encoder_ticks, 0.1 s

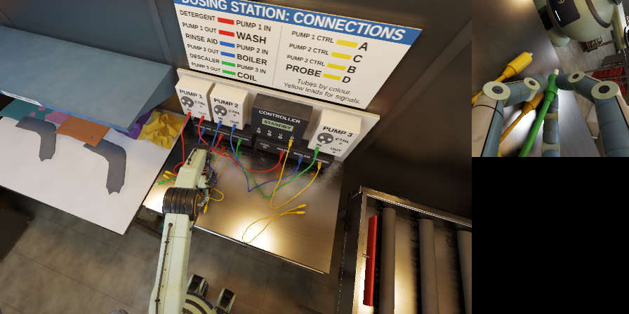R joints -19 62 59 2 113 -114, 387 155 921, -85 -23 -48, -45 78 43, 11, tips 0 -12 145, 13 7 146, -11 8 146. Torso joints 280. Base. Camera 199 -141 1909, 44 20 -88, 38 -93 -2
1836,2753,2717,2070,3338,745,11,0,-12,145,13,7,146,-11,8,146,280,0,0,2048

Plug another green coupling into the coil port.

1836,2754,2716,2071,3337,745,0,0,-8,144,6,4,143,-6,4,143,280,0,0,2048
